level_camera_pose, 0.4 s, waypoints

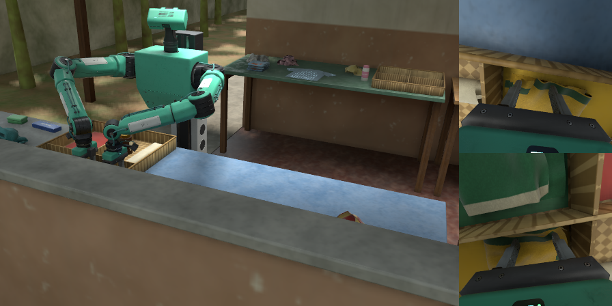R -597 881 1726, 1 100 2, 40 -2 92, 65. L -454 873 1666, 0 100 -1, -40 0 -92, 56. Base. Camera 903, 1 41 91, 100 -2 0
R351720681501600502540498592065 L386718666500600499460500408056 B500500500

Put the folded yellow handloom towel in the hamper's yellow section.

R351721681501600502540498592066 L384716663500600500460500408047
